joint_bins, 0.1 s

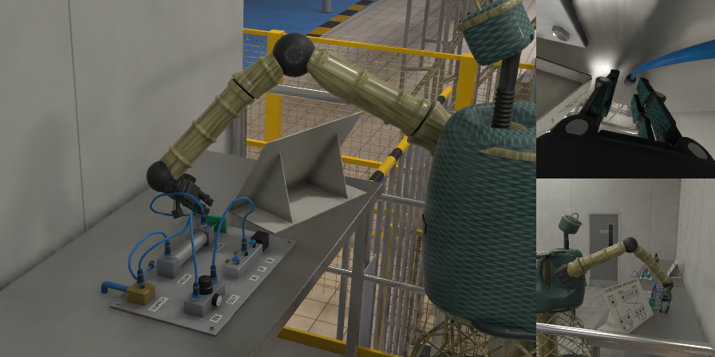R joints 120 8 13 79 -55 -83 -29, 795 -355 31, -36 -67 -65, 88 -48 0, 32. Torso joints 639. Base. Camera 526 1764 1036, 3 -92 -40, -100 -5 3

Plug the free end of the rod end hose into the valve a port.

128 127 128 128 128 128 129 49 128 128 128 128
